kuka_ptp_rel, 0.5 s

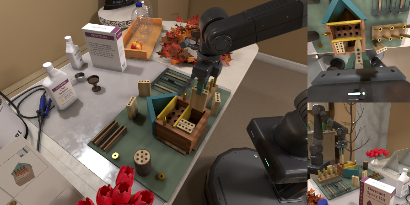R joints 8 15 99 0 66 30, 421 -118 223, 0 0 -100, -63 -78 0, 20. Torso joints 380. Camera 610 354 671, -3 -69 -73, -100 7 -2

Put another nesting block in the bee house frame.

PTP_REL {A1 0.02, A2 1.48, A3 2.24, A4 0.02, A5 -3.69, A6 -0.54}
GRIP(0.4)
